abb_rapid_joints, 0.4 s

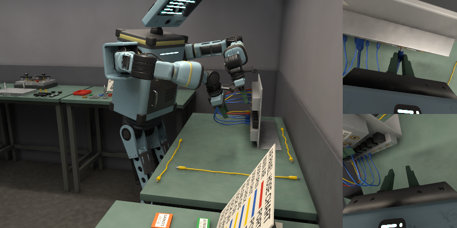R joints 103 39 -103 105 -89 47 -132, 484 -74 190, 19 49 -85, 33 -85 -41, 32. L joints 112 23 -106 99 -102 80 -82, 512 107 218, 32 14 -94, 36 -93 -1, 13. Torso joints 504. Base. Camera 1088 -1404 577, -55 80 -26, 83 56 -1
T_ROB_R: MoveAbsJ [103.5,38.6,-103.3,104.5,-88.8,46.9,-132.0], vmax, fine, tool0;
T_ROB_R: g_MoveTo 32.3;
T_ROB_L: MoveAbsJ [111.9,23.3,-106.1,98.6,-102.1,79.9,-82.0], vmax, fine, tool0;
T_ROB_L: g_MoveTo 12.9;
Set_torso [503.6];
Set_base [0.0,0.0,0.0];

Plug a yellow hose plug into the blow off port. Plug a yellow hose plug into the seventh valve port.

T_ROB_R: MoveAbsJ [103.5,38.6,-103.2,104.4,-88.7,46.9,-132.1], vmax, fine, tool0;
T_ROB_L: MoveAbsJ [111.8,23.4,-106.2,97.8,-102.5,79.4,-82.6], vmax, fine, tool0;
T_ROB_L: g_MoveTo 0.1;
Set_base [-0.2,0.0,0.0];
